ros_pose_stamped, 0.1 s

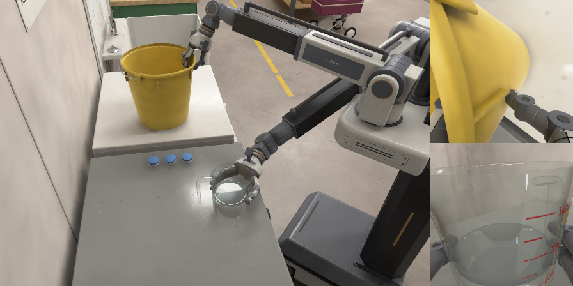R 318 616 73, -6 100 -6, 100 6 0, 102, tips 0 -59 145, 12 61 147, -12 60 147. L 763 255 195, 23 44 -87, -39 -78 -49, 0, tips 0 12 145, 12 -5 145, -12 -5 145. Camera -50 1234 867, 44 -63 -64, -82 -58 1
right_pose: {position: {x: 0.3183, y: 0.6163, z: 0.0731}, orientation: {x: -0.499, y: -0.530, z: -0.469, w: 0.501}}
right_gripper: {position: 0.1024}
right_thumb: {thumb_x: 0.0000, thumb_y: -0.0593, thumb_z: 0.1455}
right_index: {index_x: 0.0115, index_y: 0.0610, index_z: 0.1469}
right_middle: {middle_x: -0.0115, middle_y: 0.0596, middle_z: 0.1470}
left_pose: {position: {x: 0.7630, y: 0.2547, z: 0.1955}, orientation: {x: -0.940, y: 0.224, z: -0.065, w: 0.248}}
left_gripper: {position: 0.0000}
left_thumb: {thumb_x: 0.0000, thumb_y: 0.0120, thumb_z: 0.1447}
left_index: {index_x: 0.0115, index_y: -0.0046, index_z: 0.1453}
left_middle: {middle_x: -0.0115, middle_y: -0.0046, middle_z: 0.1454}

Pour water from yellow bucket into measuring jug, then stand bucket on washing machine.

right_pose: {position: {x: 0.3181, y: 0.6160, z: 0.0735}, orientation: {x: -0.499, y: -0.529, z: -0.469, w: 0.501}}
right_gripper: {position: 0.0878}
right_thumb: {thumb_x: 0.0000, thumb_y: -0.0205, thumb_z: 0.1427}
right_index: {index_x: 0.0115, index_y: 0.0278, index_z: 0.1470}
right_middle: {middle_x: -0.0115, middle_y: 0.0264, middle_z: 0.1461}
left_pose: {position: {x: 0.7631, y: 0.2549, z: 0.1957}, orientation: {x: -0.937, y: 0.224, z: -0.065, w: 0.259}}
left_thumb: {thumb_x: 0.0000, thumb_y: -0.0125, thumb_z: 0.1322}
left_index: {index_x: 0.0115, index_y: 0.0224, index_z: 0.1258}
left_middle: {middle_x: -0.0115, middle_y: 0.0181, middle_z: 0.1314}
